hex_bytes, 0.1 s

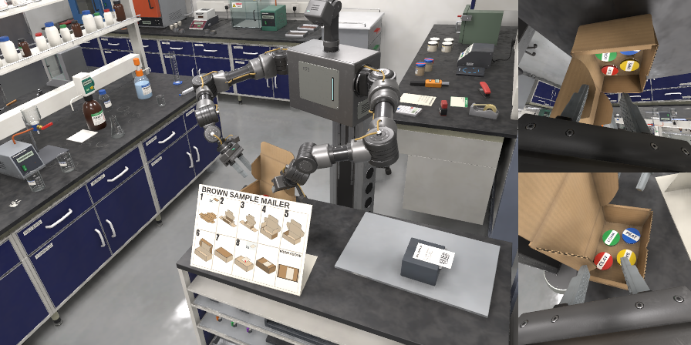R -137 953 1505, 61 73 -30, -37 -7 -93, 50. L -1 955 1367, -30 72 62, -93 -6 -37, 50. Base. Camera 1995, -5 54 84, 100 9 0

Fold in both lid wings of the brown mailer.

7F77E57DB7EF7FD8148B78117DF7DC7DB8097EB8AD800800800
